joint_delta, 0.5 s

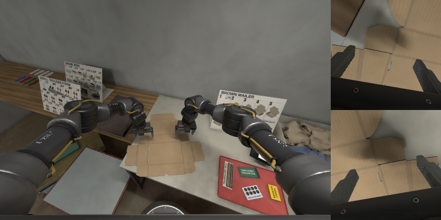R joints 64 7 -90 45 -68 -14 121, 583 -131 875, 0 3 -100, 7 -100 -3, 105. L joints 68 12 -103 59 -63 -8 142, 562 145 876, 0 -3 -100, 7 -100 3, 105. Torso joints 925. Base. Head 0 48. Camera 128 0 1619, 67 0 -74, 0 -100 0

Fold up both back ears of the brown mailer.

R458356356171598683392500 L441439472327564543410500 B500500500
